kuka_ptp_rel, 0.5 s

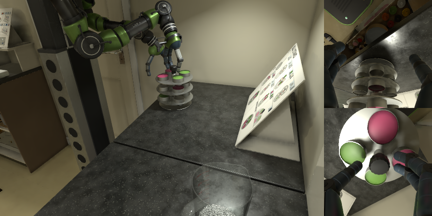R joints -55 11 97 -42 -105 -102, 392 107 1045, 0 0 -100, -82 58 0, 53, tips 0 -36 145, 12 34 147, -12 35 146. L joints 9 -48 129 -18 -42 -129, 250 241 968, 18 -19 -97, 71 70 0, 109, tips 0 64 146, 12 -62 147, -12 -63 147. Torso joints 814. Base. Camera 771 -762 1353, -41 78 -48, 90 43 -7

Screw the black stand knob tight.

R: PTP_REL {A1 0.23, A2 -0.21, A3 7.23, A4 0.28, A5 -0.48, A6 -10.49}
R: GRIP(59.9)
R: SET_thumb({thumb_x 0.0, thumb_y -1.7, thumb_z 0.0})
R: SET_index({index_x 0.0, index_y 2.7, index_z 0.0})
R: SET_middle({middle_x 0.0, middle_y 3.6, middle_z 0.0})
L: PTP_REL {A1 -0.03, A2 -0.01, A3 0.01, A4 -0.03, A5 0.00, A6 0.05}
